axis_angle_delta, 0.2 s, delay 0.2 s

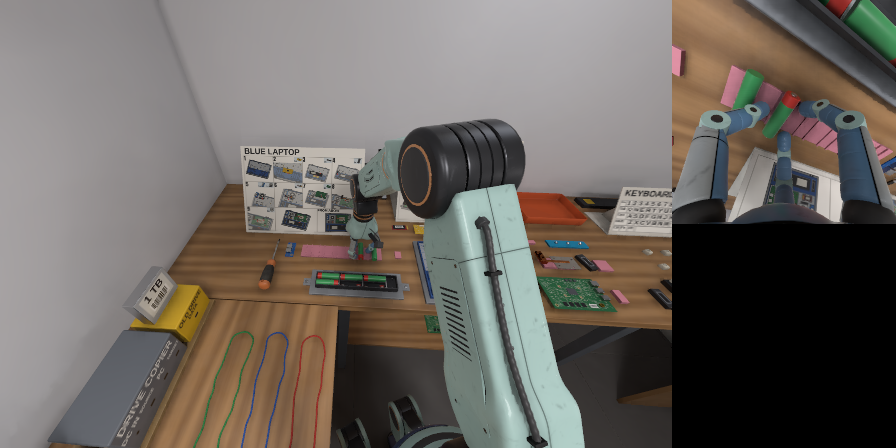R 504 -72 25, 1 0 -100, 41 91 0, 40, tips 0 -28 147, 24 14 147, -24 14 147. Base. Camera 53 181 637, 67 -25 -70, -35 -94 0

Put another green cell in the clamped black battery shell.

position: 0.0 0.0 -0.3; rotation: -0.30 -0.95 0.00 0.1; gripper: 3.1; thumb: 0.0 0.7 0.0; index: -0.6 -0.3 0.0; middle: 0.5 -0.3 0.0
